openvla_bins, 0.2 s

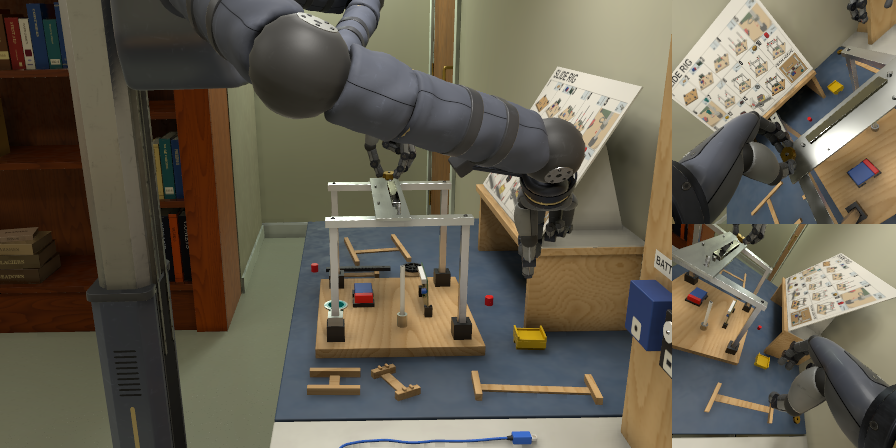R 270 47 913, 6 90 43, 29 -43 86, 44, tips 15 18 124, 24 76 125, 6 76 125, -10 40 66, -21 39 60. L 101 -103 1249, 3 95 31, -99 -2 13, 17, tips 15 -30 124, 24 -62 126, 6 -63 125, -10 -42 56, -22 -42 51. Base. Camera 1362, -2 -95 -30

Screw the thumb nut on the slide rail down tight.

128 128 128 128 128 128 117 128 128 128 128 128 128 128 128 128 128 128 128 128 128 128 128 127 128 130 163 140 5 128 126 127 128 128 128 128 130 128 128 128 128 128 128 128 128 128 128
